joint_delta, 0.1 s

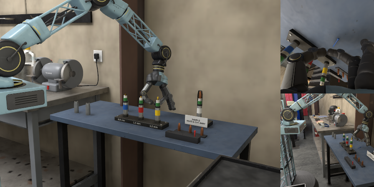R joints -1 55 -12 78 3 65 27, 772 -111 71, -30 -10 -95, 78 -60 -19, 1, tips 0 -14 157, 30 104 172, 0 10 159, -30 104 172. Torso joints 560. Camera -339 -1160 449, 68 70 -20, 72 -69 0

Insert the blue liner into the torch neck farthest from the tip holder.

R493501484511516454554520t500491501i500518488m500511501r500516489
